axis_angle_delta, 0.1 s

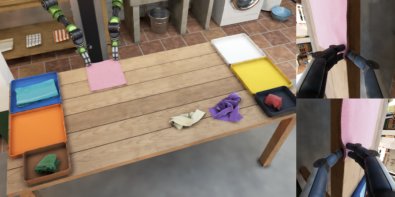R 392 -98 10, 77 20 -61, 59 16 79, 1, tips 0 -8 147, 12 9 148, -12 11 148. L 393 115 10, 76 -20 -62, -59 16 -79, 0, tips 0 8 145, 12 -9 147, -12 -8 147. Base. Camera 2056 -150 1393, -64 20 -74, 31 95 0

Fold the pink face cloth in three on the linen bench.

right position: -0.2 0.0 0.1; rotation: -0.18 0.93 -0.31 0.1; gripper: 0.0; thumb: 0.0 1.3 -0.6; index: 0.0 -0.9 -0.4; middle: 0.0 -1.1 -0.4
left position: -0.2 0.0 0.0; rotation: -0.02 1.00 -0.02 0.2; thumb: 0.0 -0.7 -0.3; index: 0.0 0.7 -0.2; middle: 0.0 0.7 -0.3
base: 0.0 0.0 0.0
